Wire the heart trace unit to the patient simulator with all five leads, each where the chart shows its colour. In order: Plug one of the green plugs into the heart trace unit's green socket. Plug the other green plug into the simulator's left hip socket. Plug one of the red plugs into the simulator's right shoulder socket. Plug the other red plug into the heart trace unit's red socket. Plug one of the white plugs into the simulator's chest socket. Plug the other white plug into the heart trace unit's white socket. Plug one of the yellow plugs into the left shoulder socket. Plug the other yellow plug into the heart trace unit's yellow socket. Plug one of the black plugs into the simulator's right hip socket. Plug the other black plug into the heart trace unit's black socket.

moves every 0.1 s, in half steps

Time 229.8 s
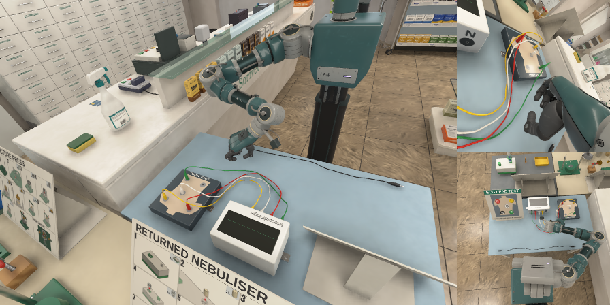C541 R494645407488597522403494475013t518527606i518567608m506544574r490540566l479539560e475591469

R494498542521474515500
R496498543523474514500e492480517
R496496543522474512500
R495496544520474513500e491476523
R494502549521474515500
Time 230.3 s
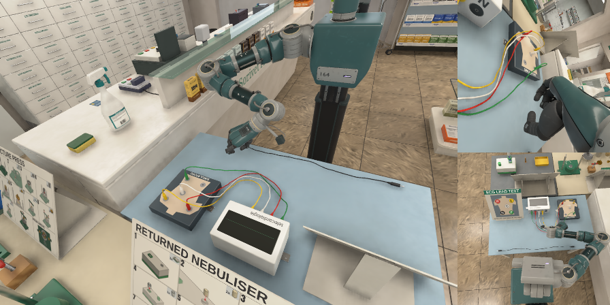C541 R491645419470589535413490451013t518527606i518567608m506544574r490540566l479539560e473587473

R496508553521474515500
R497514559521474515500
R499520565521474515500
R499524569520474513500e498494542
R501528573520474513500
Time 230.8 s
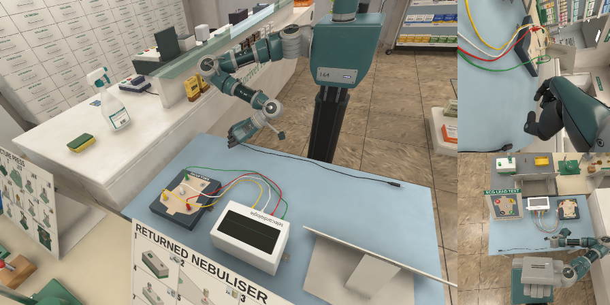C541 R489649435451577541428491431013t518527606i518567608m506544574r490540566l479539560e472585482

R500528574521474515500
R499530577521474515500
R496532576520474513500e508504564
R493534574520476513500e511506573
R490536570518480510500e515506576
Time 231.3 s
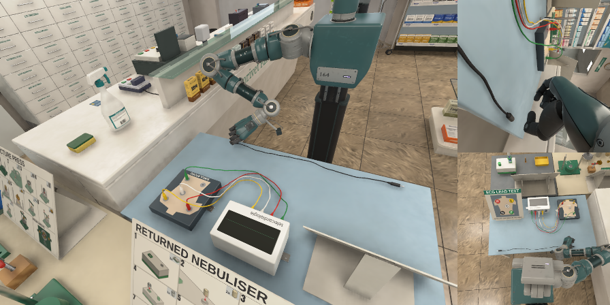C541 R487657454433562541446498416013t518527606i518567608m506544574r490540566l479539560e474587496

R489538561513484509500e516504566
R493538538506490506500
R498534515
R502524499
hold
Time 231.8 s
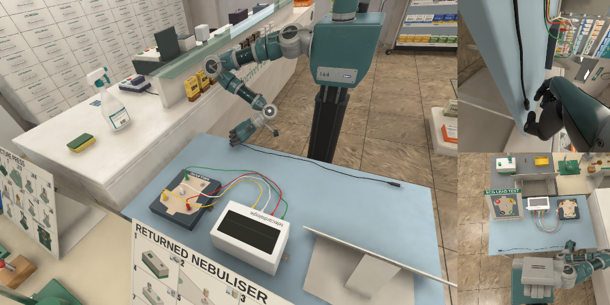C541 R485665460429559539452499413013t518527606i518567608m506544574r490540566l479539560e476589503

R503500501
hold
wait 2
Rt500501500i500499500
R502504499
R503508501
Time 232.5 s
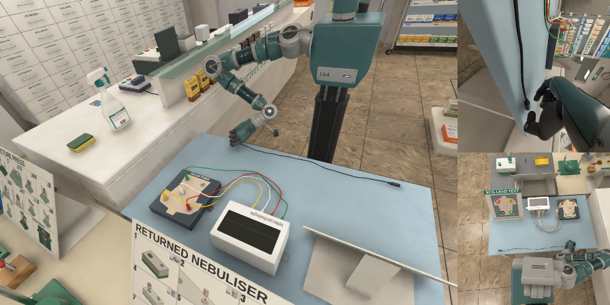C541 R485665460429559539451499413012t518528606i518566608m506544574r490540566l479539560e476589503

R503512501
R503510501
R503506501
R504502500
R504502500
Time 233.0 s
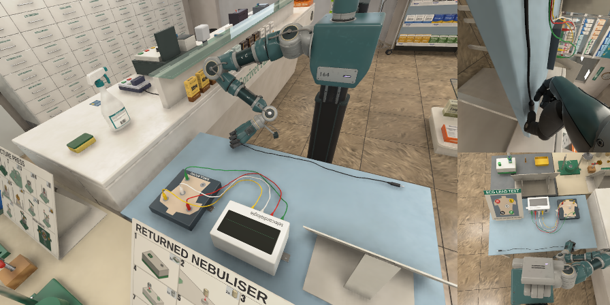C541 R486667460429559539451500413012t518528606i518566608m506544574r490540566l479539560e476591502

R502502499
R500502500
R501502502
hold
R503502501
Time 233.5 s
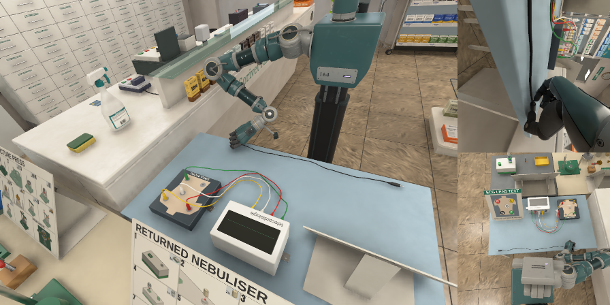C541 R485668460429559539451499413012t518528606i518566608m506544574r490540566l479539560e476591501

hold
R503502501
R503502501
R503502501
R503500501
hold
Ri500499499
Rt501500500
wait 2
Rt501501500i500499500
Rt501502500i500498500l500500499
Rt501505499i500496499m500500498r500500498l500500498
R500498500t501508497i501493497m500500497r500500497l501500497
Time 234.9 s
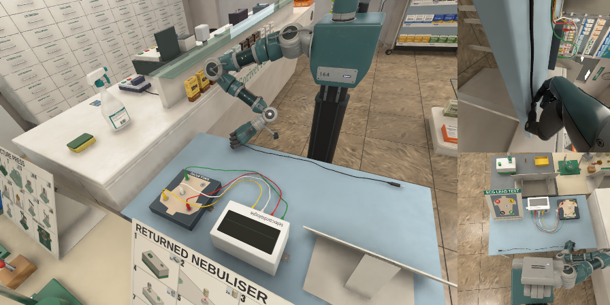C541 R486668460429559539451500413008t517530606i518564607m506544573r490540566l478539559e476591501

Rt501509497i501492497m500500497r500500497l501501497
Rt501507498m500500497r500500497
Rt501504499m500500497r500500497l501500498
R503500501i501495499m500500497r500500497l500500498
Rt500505498i501494498m500500497r500500497l500500498
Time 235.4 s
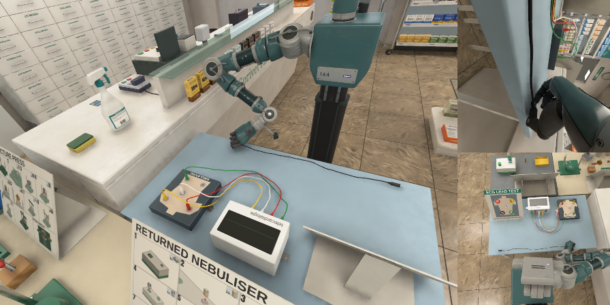C541 R485668460429559539451499413000t518536605i518559606m506544568r490540561l479540555e476591501

Rt500506498i501493498m500500497r500501497l500500498
Rt501507497i501493497m500500497l500501498
Rt501508497i501492496m500500497r500501498l500501498
Rm500501498
Rr500501499l500501499
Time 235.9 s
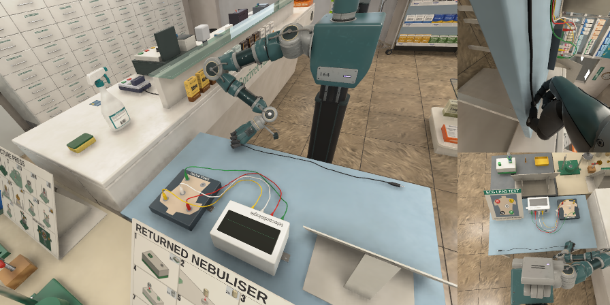C541 R485668460429559539451499413000t517536605i518559607m506544563r490541557l479541552e476591501

Rt501511495i502488494
R501498502t502515492i503485492r499501499
R502494503i503485491r499501499
R502486503t502516491i503484490r499501499
R503482501i503484490r500501499
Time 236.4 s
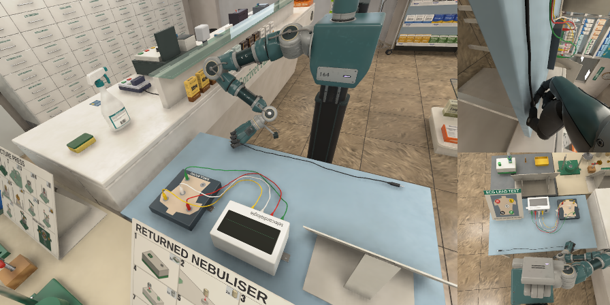C541 R485667460429559539451500413000t518537606i520559608m506545563r490542556l478542551e476590502

R503480501
R503480501
R503478501
R502478499
R500474496
